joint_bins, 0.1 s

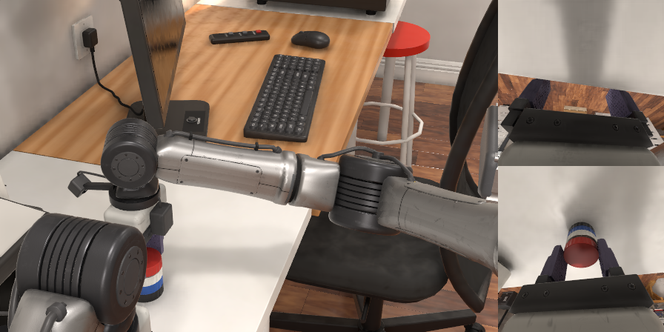R joints 61 46 -49 77 66 -103 22, 601 -395 64, 0 0 -100, 0 -100 0, 52. L joints 78 9 -64 102 83 -115 88, 448 -28 191, 0 0 -100, 0 -100 0, 94. Torso joints 255. Camera 211 317 685, 26 -82 -51, -95 -30 0

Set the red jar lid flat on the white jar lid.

127 128 128 128 128 128 128 114 128 128 128 128 128 128 128 255 128
